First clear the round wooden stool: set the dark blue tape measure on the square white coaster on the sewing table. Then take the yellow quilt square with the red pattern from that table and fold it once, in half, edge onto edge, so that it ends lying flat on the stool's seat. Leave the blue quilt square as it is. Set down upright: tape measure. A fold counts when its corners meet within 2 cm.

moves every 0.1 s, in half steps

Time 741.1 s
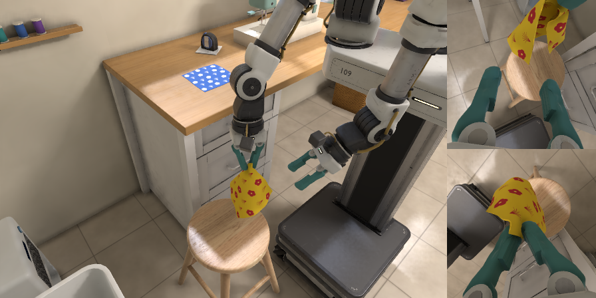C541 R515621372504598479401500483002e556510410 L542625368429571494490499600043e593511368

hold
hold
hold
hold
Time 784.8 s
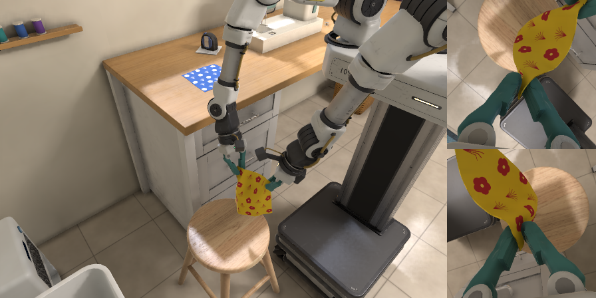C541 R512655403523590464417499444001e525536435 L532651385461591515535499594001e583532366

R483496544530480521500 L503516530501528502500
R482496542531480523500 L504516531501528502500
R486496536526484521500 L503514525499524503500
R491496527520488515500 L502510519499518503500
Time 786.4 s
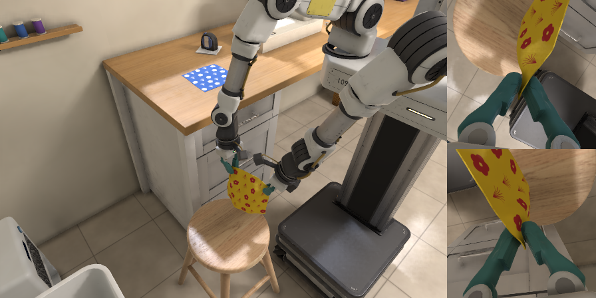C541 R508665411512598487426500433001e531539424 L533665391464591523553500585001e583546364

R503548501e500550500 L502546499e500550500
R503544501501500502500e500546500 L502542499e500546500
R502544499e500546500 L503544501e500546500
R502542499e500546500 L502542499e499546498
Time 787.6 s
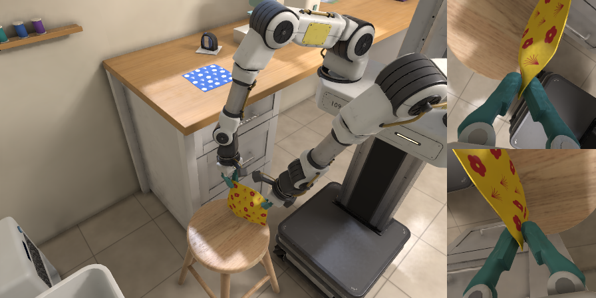C541 R508680411511599487426500433001e531556424 L533680391464590523553500585001e583563364

hold
hold
hold
hold
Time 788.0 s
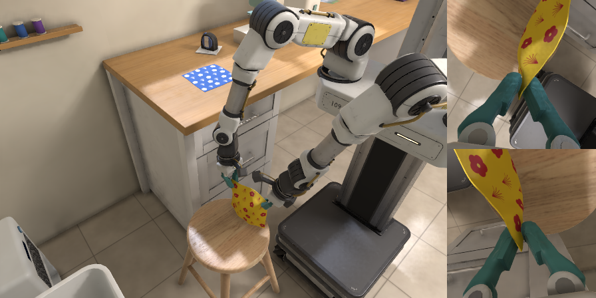C541 R508680411511599487426500433001e531556424 L533680391464590523553500585001e583563364

hold
hold
hold
hold
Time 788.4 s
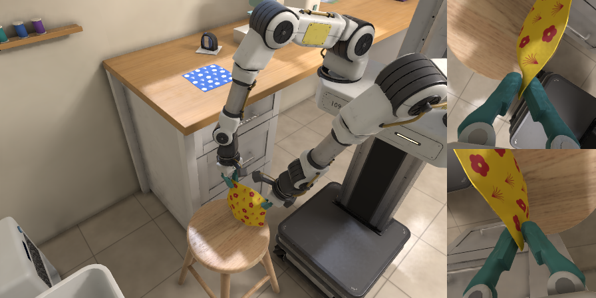C541 R508680411511599487426500433001e531556424 L533680391464590523553500585001e583563364

hold
hold
hold
hold
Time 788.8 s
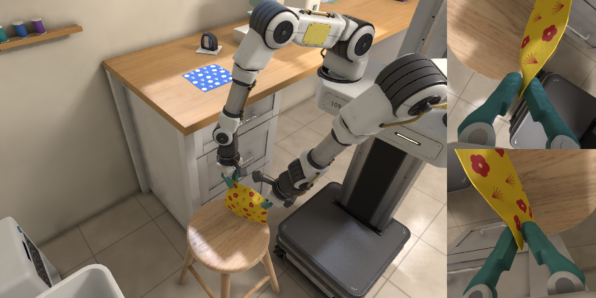C541 R508680411511599487426500433001e531556424 L533680391464590523553500585001e583563364

hold
R502498499
hold
hold
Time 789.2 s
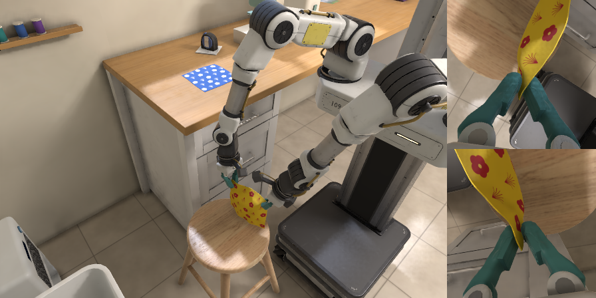C541 R508680411511599487426500433001e531556424 L533680391464591523553500585001e583563364

hold
hold
hold
hold
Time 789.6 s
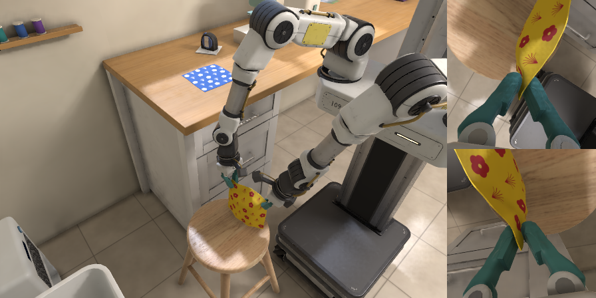C541 R508680411511599487426500433001e531556424 L533680391464590523553500585001e583563364

hold
hold
hold
hold
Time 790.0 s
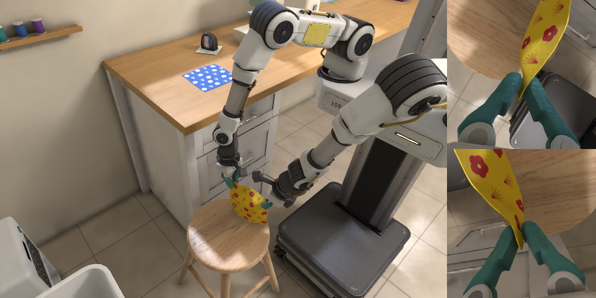C541 R508680411511599487426500433001e531556424 L533680391464590523553500585001e583563364

hold
hold
hold
hold
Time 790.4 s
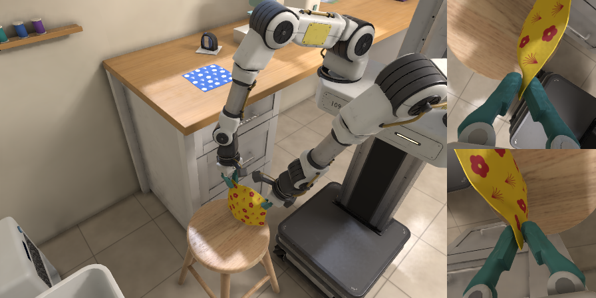C541 R508680411511599487426500433001e531556424 L533680391464590523553500585001e583563364

hold
hold
hold
hold
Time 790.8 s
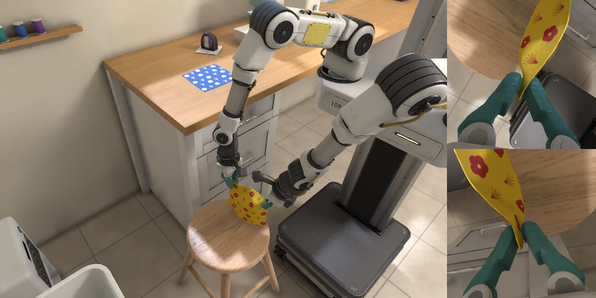C541 R508680411511599487426500433001e531556424 L533680391464590523553500585001e583563364

hold
hold
hold
hold
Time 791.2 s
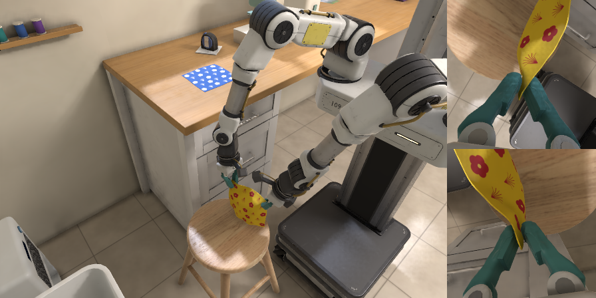C541 R508680411511599487426500433001e531556424 L533680391464590523553500585001e583563364

hold
hold
R497506493 L497506493
R491516486 L491516486
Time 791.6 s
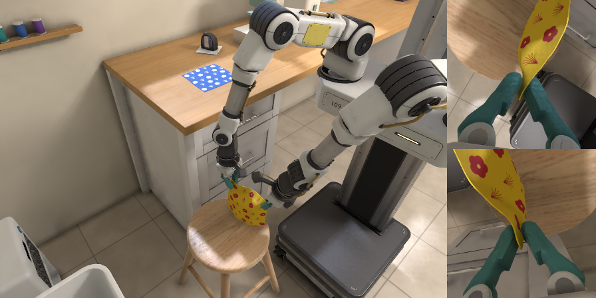C541 R508681411511598487425500433001e531556424 L532681390464590523553500585001e583563363

R484526481 L485526478
R482530477 L482530476
R482532476 L481532474
R481534474 L482534476
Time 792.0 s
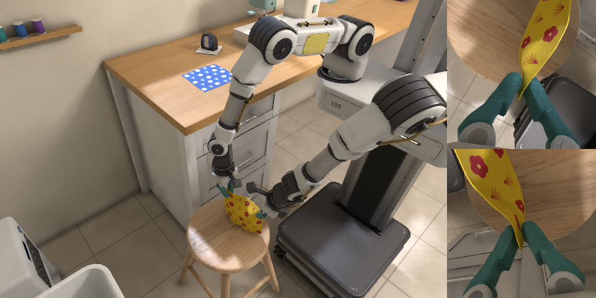C541 R504687406512598487426500433001e531564421 L528687386464591523553500585001e583571361

R479534475 L481534474
R478536473 L479536475
R481534474 L480534472
R481534474 L480534472
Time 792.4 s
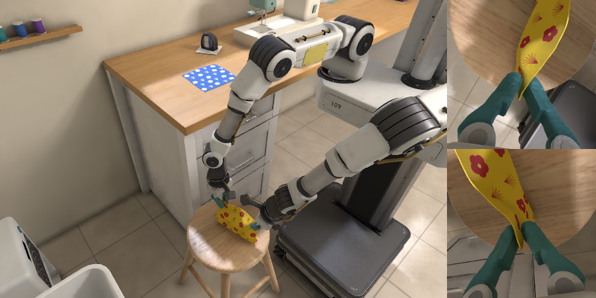C541 R500694401512598487426500433001e531574418 L524694381464591523553500585001e584580358

R478536473 L479534475
R478538473 L479536475
R478536473 L478536473
R481532474 L481534474
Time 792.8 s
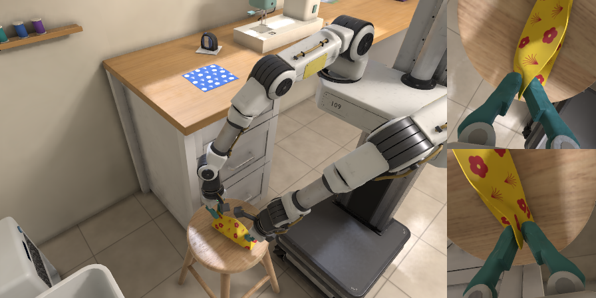C541 R495702396512598487426500433001e533585417 L519702376464591523553500585001e586591358

R488520484 L490522483
R497508493
hold
hold
